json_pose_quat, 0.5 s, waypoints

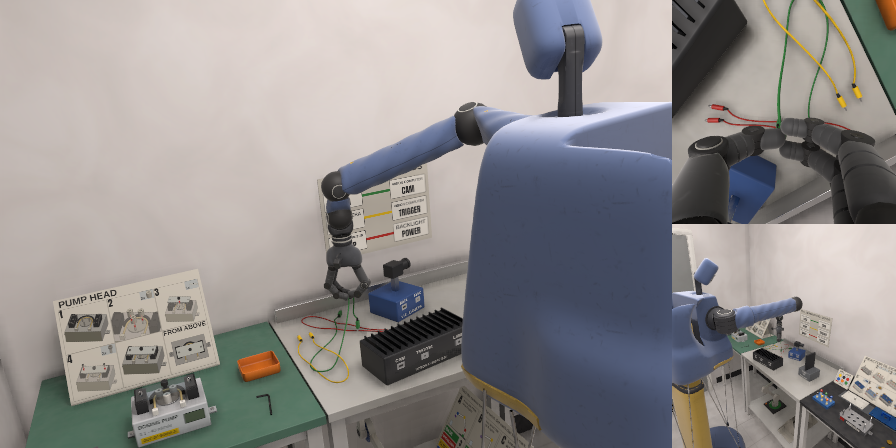R 856 -56 135, 0 0 -100, 81 59 0, 0, tips 0 -10 159, 15 5 160, -15 5 160. Base. Camera -505 833 860, 81 -52 -29, -56 -82 -11
{"arm": {"position": [0.856, -0.056, 0.135], "rotation": [0.002, 0.453, 0.892, 0.000], "gripper": 0.000, "thumb": [0.000, -0.010, 0.159], "index": [0.015, 0.005, 0.160], "middle": [-0.015, 0.005, 0.160]}, "base": [0.000, 0.000, 0.000]}

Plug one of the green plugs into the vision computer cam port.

{"arm": {"position": [0.844, -0.055, 0.129], "rotation": [0.001, 0.506, 0.862, 0.000], "thumb": [0.000, 0.000, 0.153], "index": [0.015, -0.001, 0.155], "middle": [-0.015, -0.002, 0.156]}}
